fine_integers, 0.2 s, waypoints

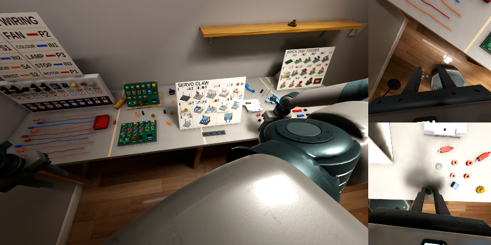R 195 -706 20, 0 0 -100, -52 -85 0, 28. L 504 354 127, 0 0 -100, 27 -96 0, 50. Base. Head -33 54. Camera 114 -41 695, 49 -32 -81, -55 -84 0
19470,-70635,1978,-30229,8543,-9,2793,50431,35351,12694,-31103,-4213,-57,4994,0,0,0,-5772,9424

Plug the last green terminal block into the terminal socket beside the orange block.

19462,-70660,1965,-30237,8539,-5,0,50430,35333,12693,-31114,-4213,-34,4994,-20,5,3,-5768,9417
